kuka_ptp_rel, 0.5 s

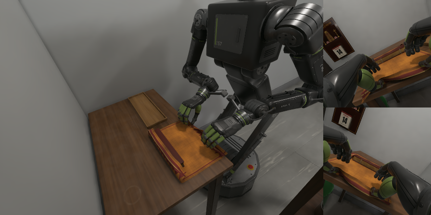R joints 9 17 -73 116 -49 -69 80, 351 54 40, 50 25 -83, 85 4 52, 30, tips 15 22 124, 21 67 125, 4 68 125, -13 67 122, -28 75 110. L joints -36 15 -5 131 -2 -23 24, 351 185 39, 52 -20 -83, -85 -4 -53, 30, tips 15 -23 124, 21 -67 126, 4 -68 125, -13 -67 122, -28 -73 110. Torso joints 451. Base. Camera 652 504 549, -29 -75 -60, -88 45 -14

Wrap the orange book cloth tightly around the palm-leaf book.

R: PTP_REL {A1 0.13, A2 -0.11, A3 0.25, A4 0.02, A5 0.83, A6 0.00, A7 -0.21}
R: GRIP(14.7)
R: SET_thumb({thumb_x 0.1, thumb_y 5.5, thumb_z 0.1})
R: SET_index({index_x 0.0, index_y -7.6, index_z 0.1})
R: SET_middle({middle_x 0.0, middle_y -7.6, middle_z 0.1})
R: SET_ring({ring_x 0.0, ring_y -9.1, ring_z 0.1})
R: SET_little({little_x -0.2, little_y -6.3, little_z 0.0})
L: PTP_REL {A1 0.30, A2 0.14, A3 -0.05, A4 -0.03, A5 0.14, A6 -0.63, A7 -0.01}
L: GRIP(13.6)
L: SET_thumb({thumb_x 0.2, thumb_y -6.4, thumb_z 0.1})
L: SET_index({index_x 0.0, index_y 9.1, index_z 0.1})
L: SET_middle({middle_x 0.0, middle_y 7.6, middle_z 0.1})
L: SET_ring({ring_x 0.0, ring_y 9.2, ring_z 0.1})
L: SET_little({little_x -0.2, little_y 9.0, little_z 0.0})
